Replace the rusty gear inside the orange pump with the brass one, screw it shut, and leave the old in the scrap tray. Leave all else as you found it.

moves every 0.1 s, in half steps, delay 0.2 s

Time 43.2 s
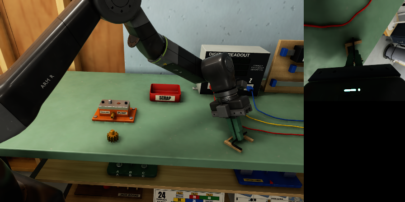C529 R568599371532587462556450434004e476501365

R497498500502500499506
hold
hold
hold
hold
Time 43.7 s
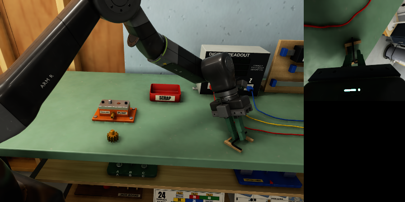C529 R568599370532587462556450433018e476500365

hold
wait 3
R497494500
R496492501
R495490504
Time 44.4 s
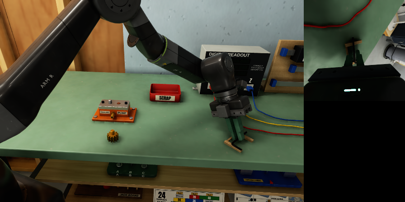C529 R568599371532587462556450434010e476500365

R495488504
R495486504
R494488502
R496490501
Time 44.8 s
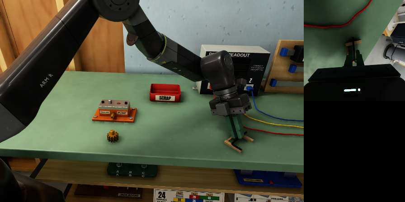C529 R567598371532587462556450434010e475500365

R496492501
hold
hold
hold
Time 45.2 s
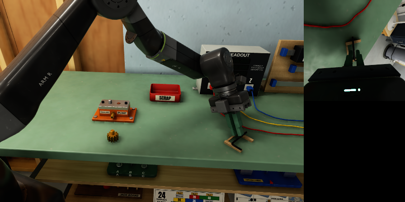C529 R567596372532587462556450434010e474499365

R486484505501504502508
R474468512504510502500
R458450518507516503500
R445444520509522506500
R439446525509524506500
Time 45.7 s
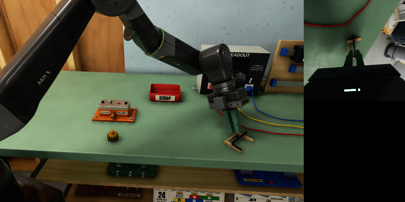C529 R564593374530588462554452431010e472497365

R438456523509526506500
R435468520511528505500
R434478518511530502500
R431488518513532501500
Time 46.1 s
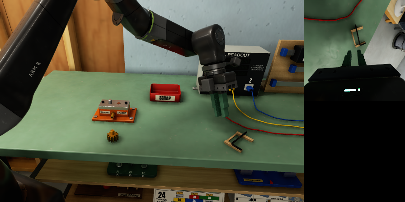C529 R552582379520591464542459419018e464489365

R432496519513532501500
R432498519513532501500
R431498520514532499500
R431498520513532498500
